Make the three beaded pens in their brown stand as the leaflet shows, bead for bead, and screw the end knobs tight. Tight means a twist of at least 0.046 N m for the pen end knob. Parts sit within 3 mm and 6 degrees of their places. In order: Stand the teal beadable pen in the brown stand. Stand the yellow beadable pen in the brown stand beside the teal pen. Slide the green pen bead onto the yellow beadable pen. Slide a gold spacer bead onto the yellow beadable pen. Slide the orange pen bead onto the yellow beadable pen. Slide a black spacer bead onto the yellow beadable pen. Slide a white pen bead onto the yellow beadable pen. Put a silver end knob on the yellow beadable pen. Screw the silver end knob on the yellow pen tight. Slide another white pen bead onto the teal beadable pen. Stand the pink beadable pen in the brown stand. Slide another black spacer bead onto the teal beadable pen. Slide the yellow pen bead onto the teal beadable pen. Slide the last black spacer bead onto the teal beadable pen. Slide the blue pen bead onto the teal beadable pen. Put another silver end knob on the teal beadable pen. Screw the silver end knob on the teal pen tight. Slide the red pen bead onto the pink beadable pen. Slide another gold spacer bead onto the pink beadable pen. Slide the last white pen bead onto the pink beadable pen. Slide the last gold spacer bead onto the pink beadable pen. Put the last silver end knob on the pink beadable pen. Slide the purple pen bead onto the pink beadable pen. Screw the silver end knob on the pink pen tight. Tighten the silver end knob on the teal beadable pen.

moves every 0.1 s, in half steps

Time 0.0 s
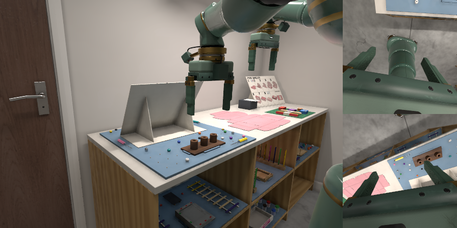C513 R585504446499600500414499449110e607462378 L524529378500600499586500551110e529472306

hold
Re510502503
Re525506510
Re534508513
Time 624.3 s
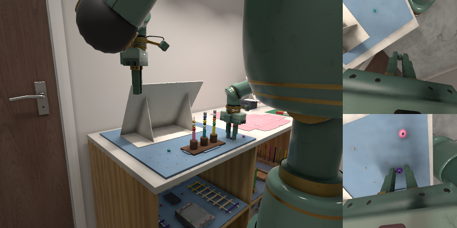C513 R571584472500600499563499422022e601493417 L473520404499600501491500400012e475483333

R500500500500500500497
R500500500500500500497
R500498500500500500497
R500498500500500500497
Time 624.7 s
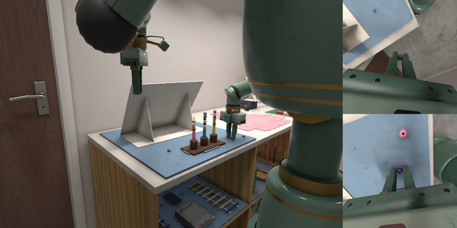C513 R571584472500600499563499422015e601493417 L473520404499600501491500400012e475483333

R500500500500500500497
R500500500500500500497
hold
R502500499500500500497
R502500499500500500497
R501500497500500500497
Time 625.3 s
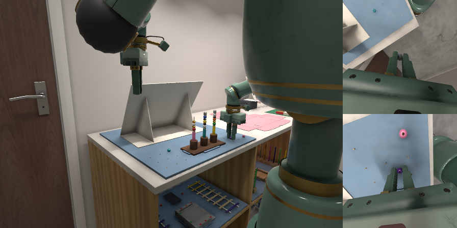C513 R571584472500600499563499422014e601493417 L473520404499600501491500400012e475483333

R499500498500500500497
R500500500500500500497
R500500500500500500497
R500500500500500500497
R500500500500500500497
R500500500500500500497
R500500500500500500497
R500500500500500500497
R501502502500500500497
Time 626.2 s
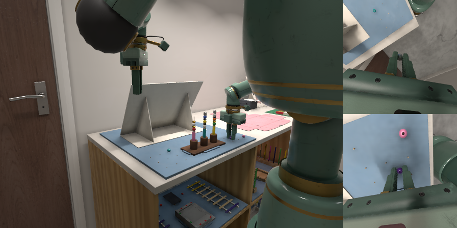C513 R571584472500600499563499422014e601493417 L473520404499600501491500400012e475483333

R501502502500500500497
hold
hold
R502498499
R501494497500500500497
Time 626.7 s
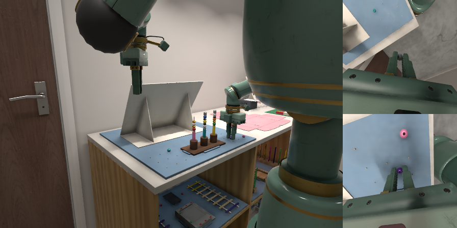C513 R571584472500600499563499422014e601493418 L473520404499600501491500400012e475483333

R499482496500500500497
R497468497500500500497e510510480
R496448495
R496432489500500500497
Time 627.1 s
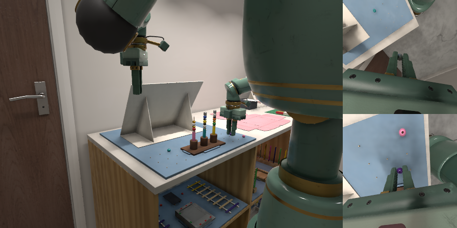C513 R571577472500600499563499422014e602495413 L473520404499600500491500400012e475483333

R495418485
R493410481500500500497e517510475
R487406475497500499497e525510487
R480408469497500499497
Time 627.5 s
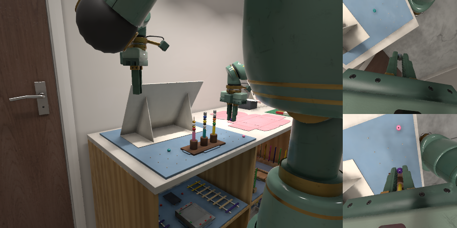C513 R569558467500600500563500422014e606498407 L473520404499600501491500400012e475483333

R477418466497500499497e514504497
R475430466498500501497
R482456474498500501497
R488474485
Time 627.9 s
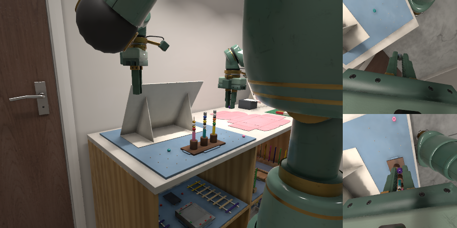C513 R564544461499600500563500422014e608499406 L473520404499600501491500400012e475483333

R495488493
R499494498499500498497
R500498500499500498497
R500500500500500500497
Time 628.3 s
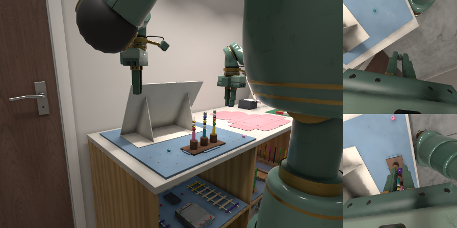C513 R563542460500600499563499422014e608498407 L473520405499600501491500400012e475483333

R500500500500500500497
R500500500500500500497e508502506
R500498500500500500497e531502527
R500498500500500500497e553498547
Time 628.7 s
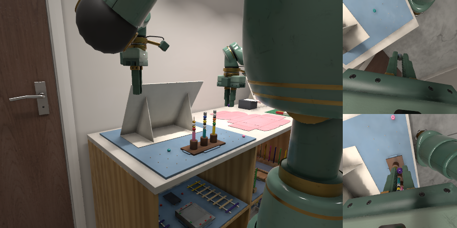C513 R563542460500600499563499422014e610499409 L473520404499600501491500400012e475483333

R503500501500500500497e559492558
R503500501501500502497e555488559
R502500499499500503497e550484559
R499498498498500501497e544478559
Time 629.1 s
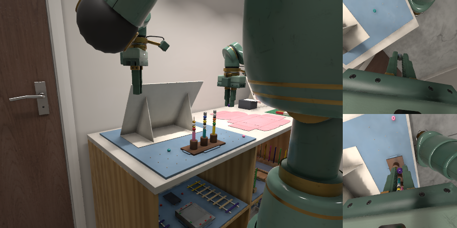C513 R563542460500600500563500422014e622496421 L473520405499600501491500400012e475483333

R500498500498500501497e540474558
R502500499498500501497e527480539
R502500499498500501497
R500498500501500502497
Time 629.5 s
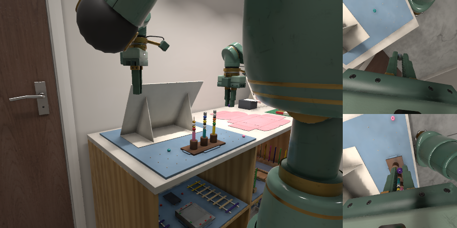C513 R563542460500600499563499422014e627493429 L473520405499600501491500400012e475483333

hold
R500500500500500500497
R499500498500500500497
R491496493500500500497
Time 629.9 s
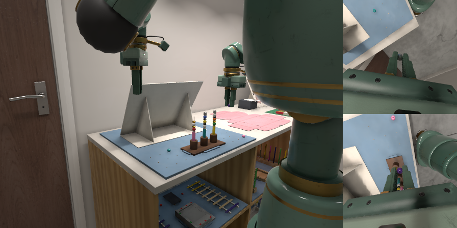C513 R563542460500600499563499422014e627493429 L473520404499600501491500400012e475483333

R479492484500500500497e483504493
R462486471e464510481
R445486460e444512469
R429488449e427512456
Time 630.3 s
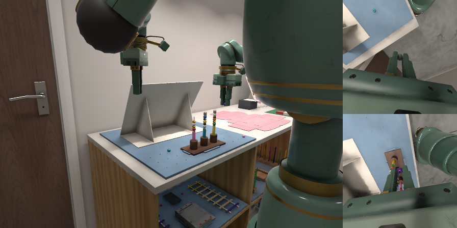C513 R555540454500600499563499422014e620494425 L473520405499600500491500400012e475483333

R417492447e416508447
R417500451500500500497
R419506457500500500497
R427508467502500499497
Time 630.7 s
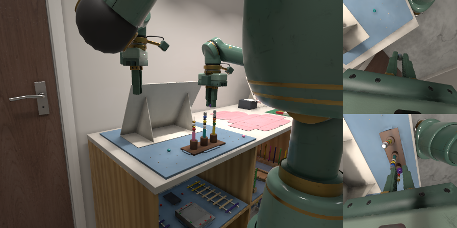C513 R538540444500600498563499422014e602494416 L473520404499600501491500400012e475483333

R434510477500500500497
R445510483501500502497e456482495
R458510489501500502497e470482506
R470510494501500502497e479486507
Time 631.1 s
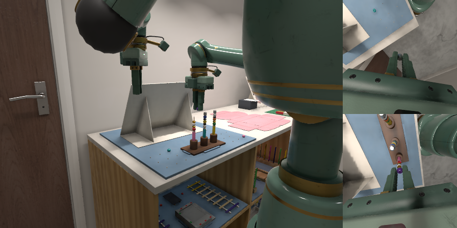C513 R525542440501600499563499422014e592490414 L473520404499600501491500400012e475483333

R481510494501500502497
R490506497501500502497
R497502499500500500497
R500502500
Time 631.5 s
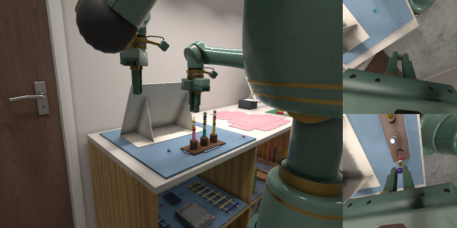C513 R523544439500600499563499422014e589489414 L473520404499600501491500400012e475483333

R500500500500500500497
R502500499501500502497
R502500499501500502497
R502500499500500500497
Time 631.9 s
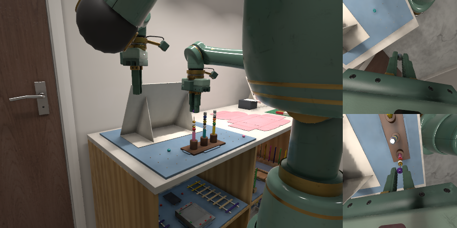C513 R523544439500600499563499422014e590489413 L473520405499600501491500400012e475483333

R500498500500500500497
hold
R500500500500500500497
R502500499500500500497
R500498500500500500497
R500498500500500500497
R500500500500500500497
R501498497500500500497
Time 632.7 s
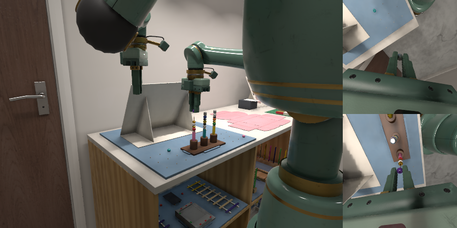C513 R523544439500600499563499422014e589489414 L473520404499600501491500400012e475483333

R501498497500500500497
R500498500
R500500500500500500497
R500498500500500500497
R502500499500500500497
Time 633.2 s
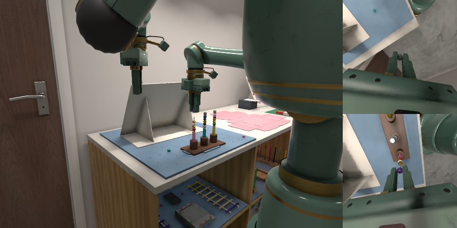C513 R523544439500600499563499422014e589489413 L473520405499600501491500400012e475483333

R500502500500500500497e503500509
R501506497500500500497
R499508496500500500497
R498510494500500500497
